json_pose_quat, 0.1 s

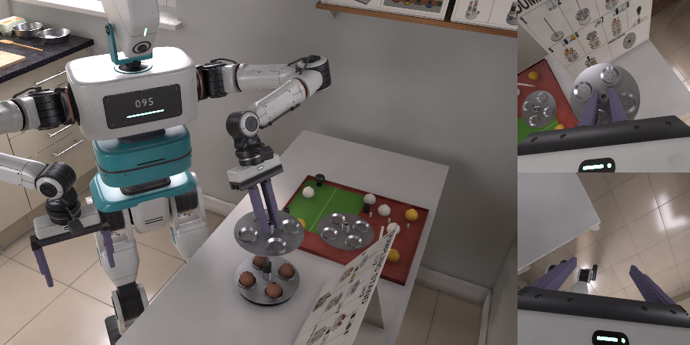R 408 -251 939, 0 0 -100, 1 -100 0, 128. L 512 192 998, 41 10 -91, 24 -97 0, 22. Base. Camera 1292 -236 1758, -74 37 -56, 44 90 2
{"right": {"position": [0.408, -0.251, 0.939], "rotation": [0.000, -1.000, -0.004, 0.001], "gripper": 0.128}, "left": {"position": [0.512, 0.192, 0.998], "rotation": [0.026, -0.970, -0.116, -0.213], "gripper": 0.022}, "base": [0.000, 0.000, 0.000]}

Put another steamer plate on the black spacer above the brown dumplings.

{"right": {"position": [0.409, -0.251, 0.938]}, "left": {"position": [0.514, 0.192, 0.989], "rotation": [0.027, -0.969, -0.117, -0.214], "gripper": 0.015}}
